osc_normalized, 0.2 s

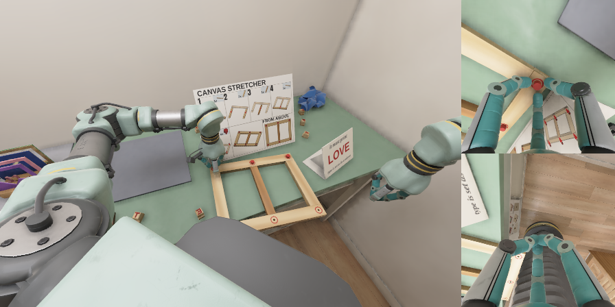R 509 -244 956, 1 0 -100, -88 -47 -1, 0, tips 0 -6 146, 4 3 147, -5 2 147. L 430 281 885, 0 0 -100, -22 98 0, 24, tips 0 20 146, 18 -10 146, -17 -10 146. Base. Head 27 48. Camera 96 36 1419, 59 30 -75, 45 -89 0

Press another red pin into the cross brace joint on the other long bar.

[0.000, 0.000, 0.000, 0.000, 0.000, 0.000, 0.33, 0.000, 0.000, 0.000, 0.000, 0.000, 0.000, 0.000, 0.000, 0.000, 0.000, 0.000, 0.000, 0.000, 0.000, 0.000, 0.55, 0.000, 0.004, 0.006, -0.007, 0.002, 0.004, 0.000, 0.000, 0.000, 0.000, 0.000, 0.000, 0.000, 0.000]
